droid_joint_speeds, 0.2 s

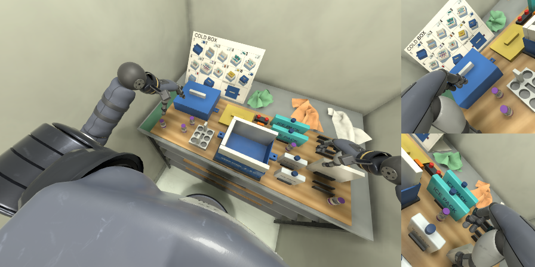R joints 17 60 -25 114 51 -60 19, 502 -304 160, 1 2 -100, 96 29 2, 44, tips 15 17 125, 24 76 126, 6 76 126, -10 40 66, -21 39 60. L joints -2 43 11 134 46 -90 13, 421 318 225, 0 0 -100, -98 17 0, 96, tips 15 12 123, 21 -106 124, 4 -106 125, -13 -107 122, -28 -104 102. Torso joints 809. Base. Camera 109 30 684, 44 23 -87, 45 -89 0

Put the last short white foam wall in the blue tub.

[-0.26, 0.15, 0.31, -0.33, -0.14, 0.11, 0.32, 0.54, 0.000, 0.000, 0.000, 0.000, 0.000, 0.000, 0.000, 0.000, 0.000, 0.000, 0.000, 0.000, 0.000, 0.000, 0.000, 0.00, 0.00, 0.00, -0.01, 0.00, 0.01, -0.01, 0.00, 0.000, 0.000, 0.000, 0.000, 0.000, 0.000, 0.000, 0.000, 0.000, 0.000, 0.000, 0.000, 0.000, 0.000, 0.000, 0.001, 0.000, 0.000, 0.00]
